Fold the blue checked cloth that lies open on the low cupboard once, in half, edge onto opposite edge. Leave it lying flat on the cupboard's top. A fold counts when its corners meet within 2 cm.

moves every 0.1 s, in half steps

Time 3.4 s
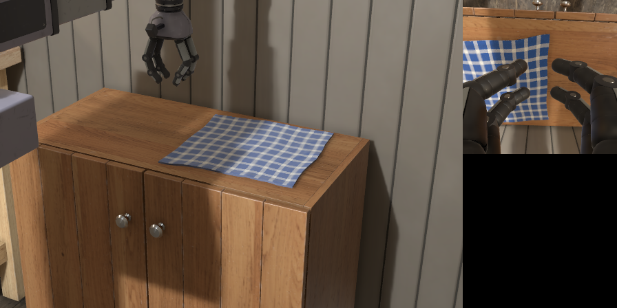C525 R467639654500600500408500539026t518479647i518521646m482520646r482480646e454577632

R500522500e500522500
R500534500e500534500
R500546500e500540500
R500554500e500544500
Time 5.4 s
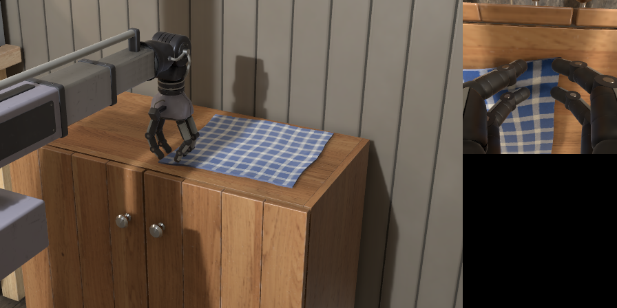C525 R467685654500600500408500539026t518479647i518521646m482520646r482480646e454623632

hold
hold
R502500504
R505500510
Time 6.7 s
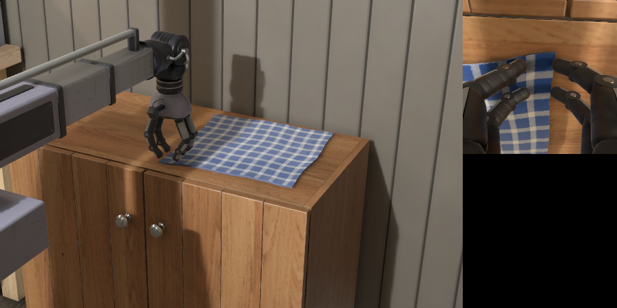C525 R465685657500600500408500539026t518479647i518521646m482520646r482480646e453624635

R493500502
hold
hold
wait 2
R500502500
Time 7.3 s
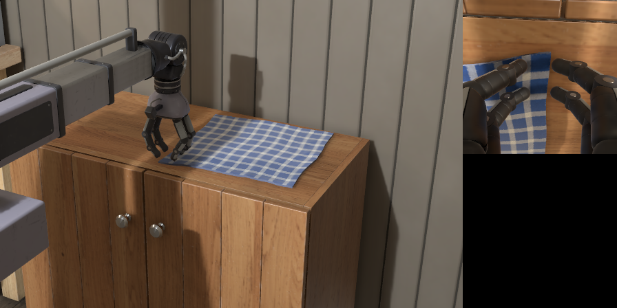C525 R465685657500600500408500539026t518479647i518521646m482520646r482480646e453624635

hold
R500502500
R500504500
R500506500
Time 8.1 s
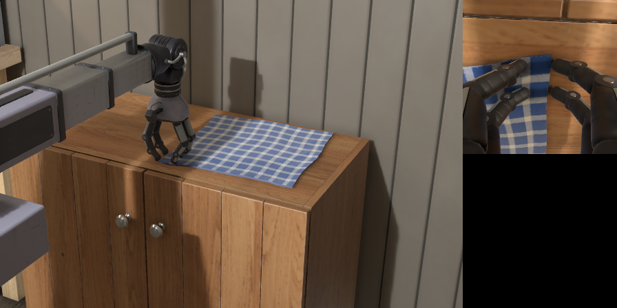C525 R465687657500600500408500539026t518479647i518521646m482520646r482480646e453626635

R500500500
R499498502r500498501
hold
Rt500499500r500498501
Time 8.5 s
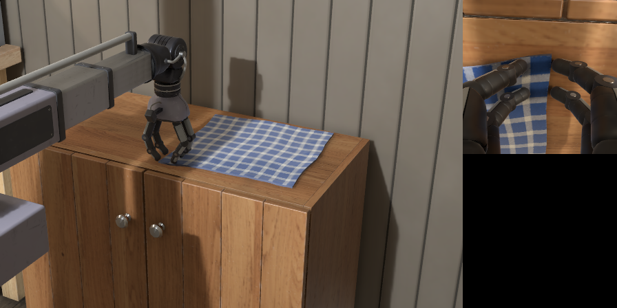C525 R465687657500600500408500539026t518479646i518521646m482520646r482480646e452626635

hold
Rt500502500i500498500m500498500r500500501
R503500500t500504500i500496500m500496500r500504500
R504500498
R504500498502500501500t500504500i500496500m500496500r500504500
R504500498t500504500i500496500m500495500r500504500
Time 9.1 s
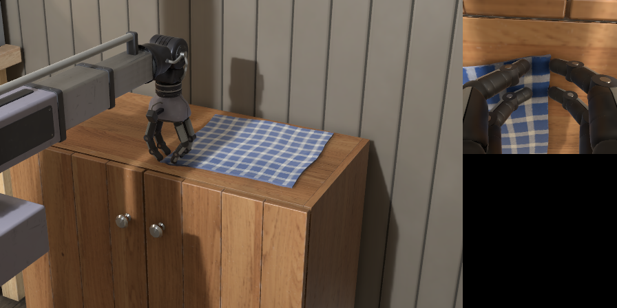C525 R465687657500600500408500539018t518483646i518517646m482517646r482483646e453626635

R505500497t500504500i500496500
R506500500t500504500i500495500m500495500r500503500
R504500498t500504500i500495500m500495500r500503501
R504500498t500504500i500495500m500495500r500503501
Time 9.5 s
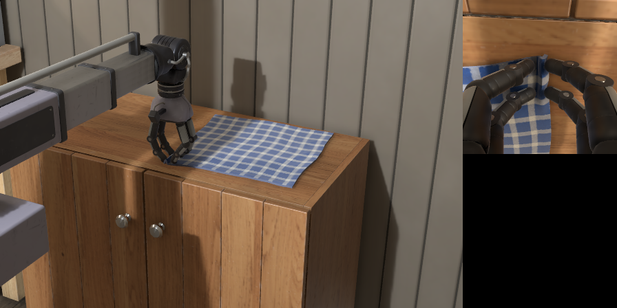C525 R466687656500600500408500539010t518487646i518513646m482512647r482487646e454626634

R507500498t500504500i500495500m500495500r500503501
R507500498t500504501i500495500m500495500r500504501
Rt500504501i500494500m500495500r500504501
Rt500505500i500493499m500493499r500504500
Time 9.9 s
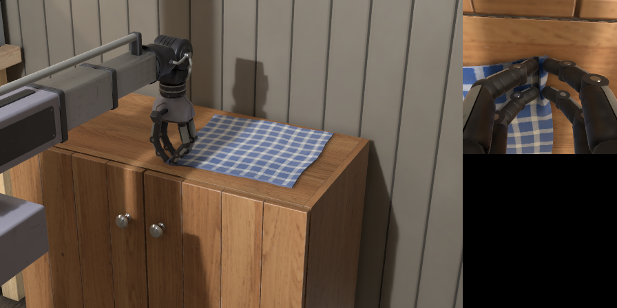C525 R467687656500600500408500539003t518491647i518511648m482509648r482491647e455626634

R503500500503500508500t500501500i500497499m500497499r500506500
R504500498507500517500r500506499
R505498497510500525500t500505498i500491497m500492497r500506498
R504492498513500530500t500508497i500485494m500486494r500510495
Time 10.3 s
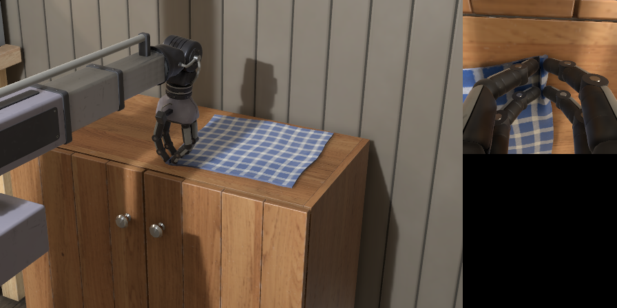C525 R468687656489599505409488539003t518492647i518511648m482510648r482493648e461626631

R508486497514500533500t500512495i500481491m500481491r500514492
R514480493514500533500
R521476492514500533500
R528472490514500533500
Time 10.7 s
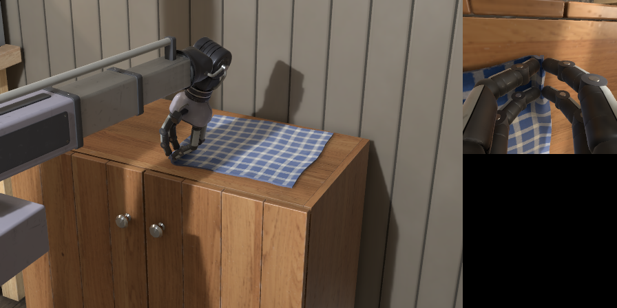C525 R470683655466593515415463536001t518493647i518511648m482509648r482493647e476626626

R537468485514500533500
R544464480514500533500
R554460478514500533500
R566460473513500530500
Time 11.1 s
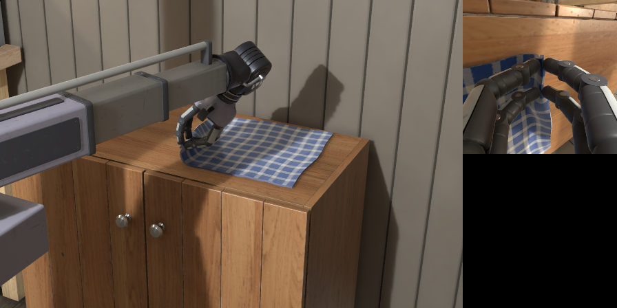C525 R479675651445580524427440531001t518494647i518511648m482509648r482493646e495626618

R579468468509500524500
R584478465505500515500r500514494
R590488464
R594496460
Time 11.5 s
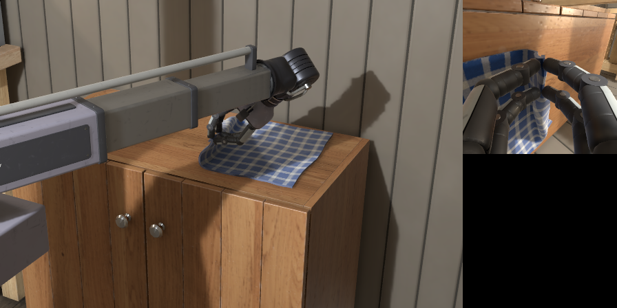C525 R494669645435571528435430528001t518494647i518511648m482509648r482493646e517626610

R592502461
R591506463498500496500
R587520465495500488500
R577532467490500478500
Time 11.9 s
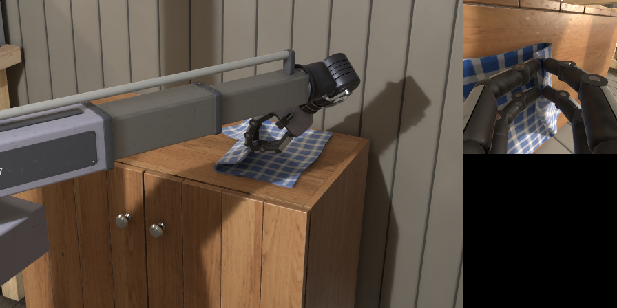C525 R515670636437572528433431529001t518494647i518511648m482509648r482493646e534626604

R565540472488500471500
R553540480485500468500
R536536486487500470500
R521530492490500472500
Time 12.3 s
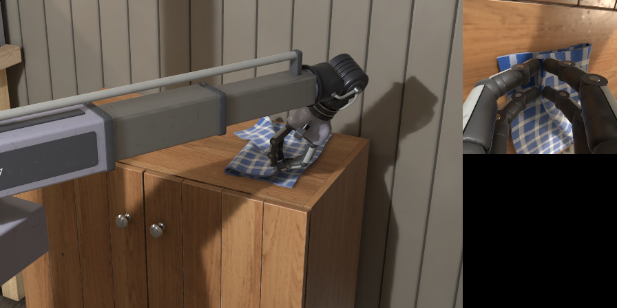C525 R529679630455587519420451535001t518494647i518511648m482509648r482493647e536626604

R511520494492500479500
R505512497495500488500
hold
R499502502498500499500
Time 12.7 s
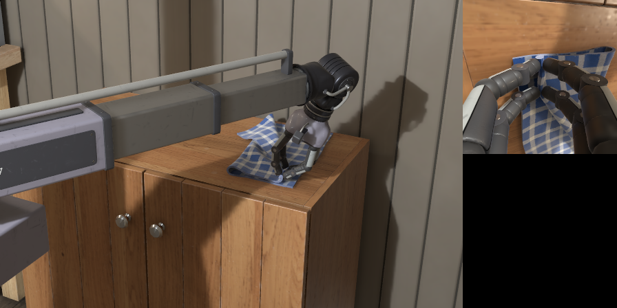C525 R531682629465592515415462536001t518493647i518511648m482509648r482493647e532626605

R499502502498500499500
hold
R500500500
Rt500505497i500487494m500488494r500509496
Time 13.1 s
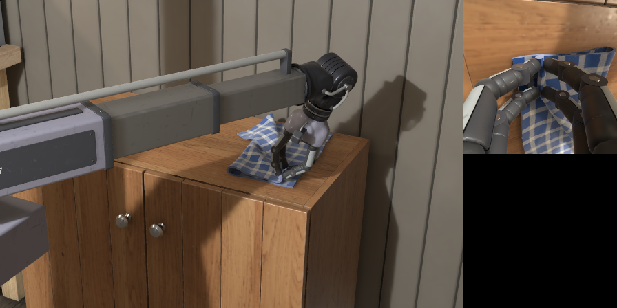C525 R531683629466593515415463537001t518493647i518511648m482509648r482492647e531626605

Rt500495499i500499497m500501498r500497499
Rt500487500i500509498m500510499r500488500
Rt500486500i500511499m500512499r500486500
Ri500511500m500512499
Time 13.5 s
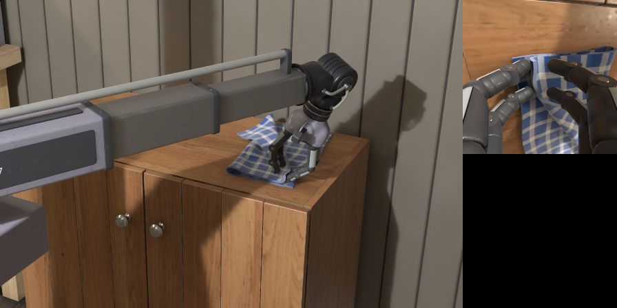C525 R531683629466593515415463537021t518481647i518518646m482518647r482482646e532626605

Rt500496500i500505500m500506500
Rm500502500r500498500
hold
R500496500503500505500
R501490498505500512500
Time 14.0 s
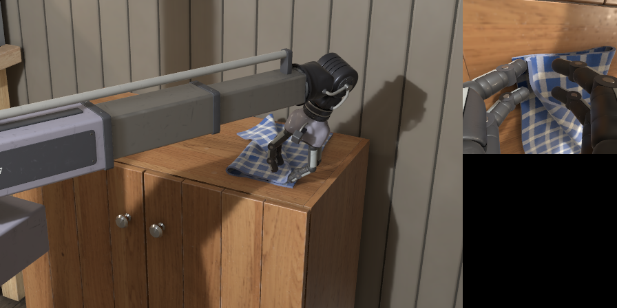C525 R531682629464592515415461536026t518478647i518521646m482521646r482479646e532626605

R503480500508500521500
R503470503513500527500
R498468511517496526500
R492472525520490517500
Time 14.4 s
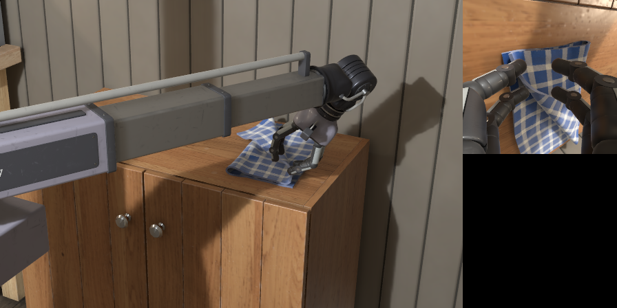C525 R531677630451584522422446533026t518478647i518521646m482521646r482479646e541626602

R484484542522486506500
R478494555524482494500
R473498564526480488500
R473500567526480486500
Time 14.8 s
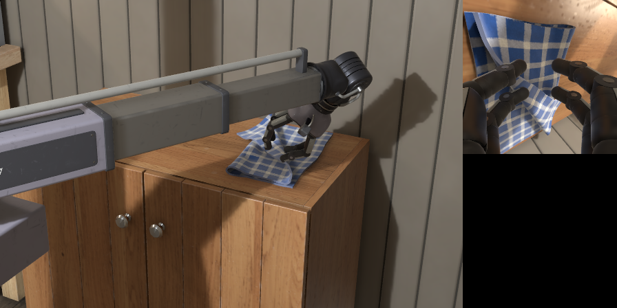C525 R526674642447579530419442511026t518478647i518521646m482521646r482479646e538626609

R476502564524480484500
R474502563523482483500
R474500563524482481500
R474500563524480481500
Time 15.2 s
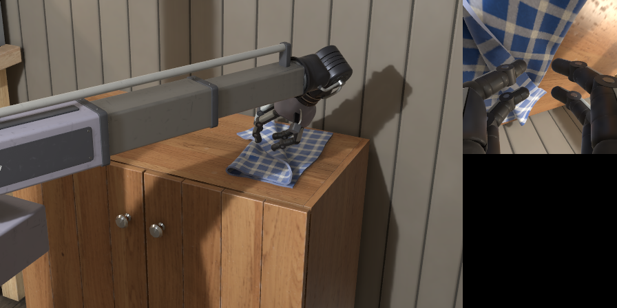C525 R521675656452580537412453488026t518478647i518521646m482521646r482479646e531626618

R477502562521480482500
R476502564520480480500
R475502565520480477500
R474504563520482477500
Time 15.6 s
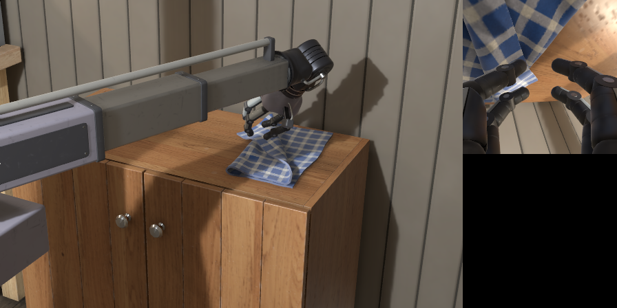C525 R516675670458580543410470468026t518478647i518521646m482521646r482479646e523626627

R474504563517480478500
R474504563515480476500
R476502564513480476500
R475502558511482478500
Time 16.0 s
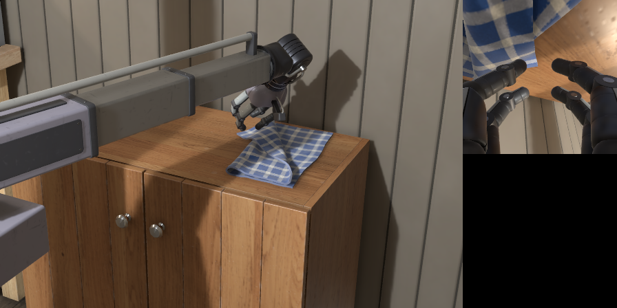C525 R510676685466582546413490452026t518478647i518521646m482521646r482479646e514626638

R484502542509488484500
R489502528506492490500
hold
hold
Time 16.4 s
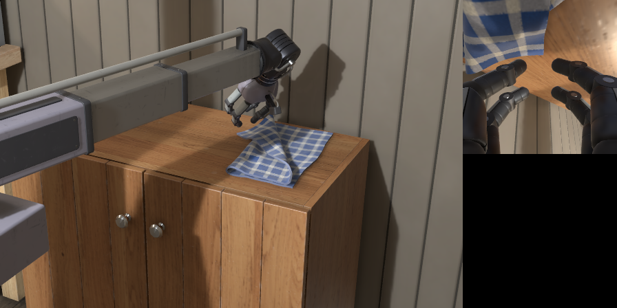C525 R508676691470583547416500446026t518478647i518521646m482521646r482479646e510625643

R500500500
hold
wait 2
R504508498494500498500
R507518498487500494500
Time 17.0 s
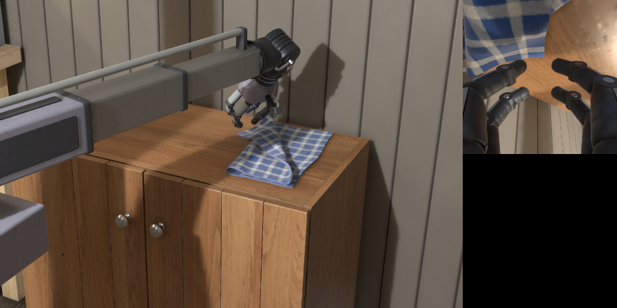C525 R509677691471584545416500446026t518478647i518521646m482521646r482479646e510625644

R510524498481502489500
R510528498475502486500
R510526498472502483500
R508524499472502483500
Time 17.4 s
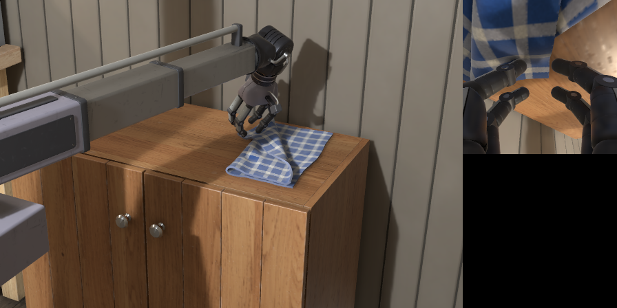C525 R511683690481594529415499448026t518478647i518521646m482521646r482479646e507626652

R504520501473502482500
R500516503473500482500
R500512503473500482500
R499510502473500485500
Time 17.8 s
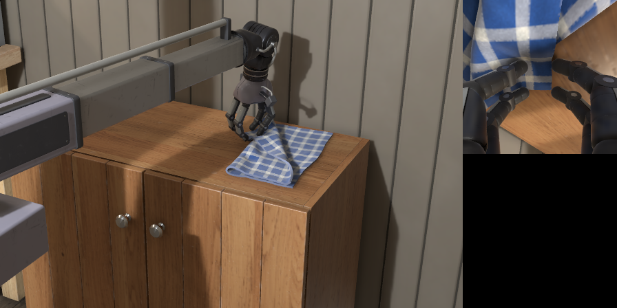C525 R512686690493599512415500448025t518480646i518521646m482521646r482479646e501626663

R500506500478502489500t501499501
R500504500484502491500i500499500m500499500r500501500
hold
hold
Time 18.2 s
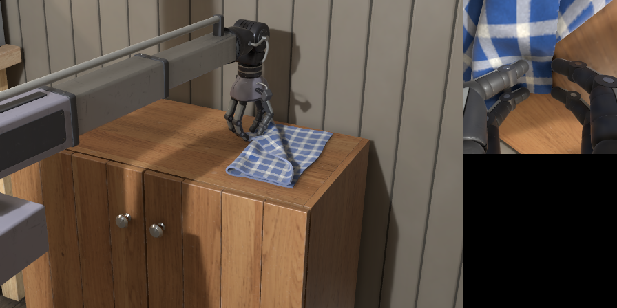C525 R512687690501600501414501448023t518481645i518520646m482521646r482479646e497626669

Rt500499501i500499500m500499500r500501500
R501502498
Ri500499500m500499500r500502500
R503502500499500504500t500503499i500493498m500493498r500507498
R504502501t501506498i500488496m500488496r500512496
R504502501499500504500t501507498i500488496m500488496r500512496
